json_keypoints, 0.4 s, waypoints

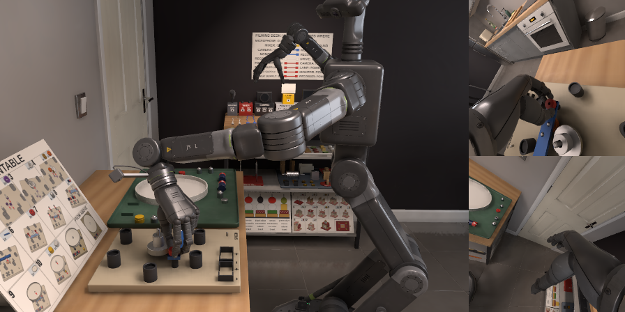R 305 -329 353, 0 0 -100, 100 0 0, 96, tips 15 -12 123, 21 106 124, 4 106 125, -13 107 122, -28 104 102. L 360 616 70, 0 0 -100, 82 -57 0, 17, tips 15 -30 124, 25 -61 126, 7 -61 125, -10 -43 56, -22 -42 51. Base. Camera 40 1368 524, 23 -93 -28, -97 -24 1
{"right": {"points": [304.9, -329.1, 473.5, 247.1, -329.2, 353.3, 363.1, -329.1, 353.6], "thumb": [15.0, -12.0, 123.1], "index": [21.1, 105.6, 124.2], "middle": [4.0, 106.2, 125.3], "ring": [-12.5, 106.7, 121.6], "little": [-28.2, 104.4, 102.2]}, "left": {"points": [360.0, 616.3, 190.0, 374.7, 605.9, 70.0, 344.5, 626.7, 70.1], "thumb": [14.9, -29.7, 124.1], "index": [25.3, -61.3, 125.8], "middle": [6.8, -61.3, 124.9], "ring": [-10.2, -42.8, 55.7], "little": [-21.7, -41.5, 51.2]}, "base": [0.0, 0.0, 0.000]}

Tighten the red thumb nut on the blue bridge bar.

{"right": {"points": [304.6, -329.2, 473.3, 246.9, -329.4, 353.1, 362.9, -329.3, 353.5]}, "left": {"points": [360.1, 616.7, 190.3, 366.9, 608.1, 70.3, 353.7, 625.6, 70.3], "thumb": [18.9, -58.7, 112.1], "index": [21.3, -44.3, 119.0], "middle": [5.8, -48.8, 119.3], "ring": [-10.3, -43.0, 55.5], "little": [-21.3, -41.5, 51.1]}}
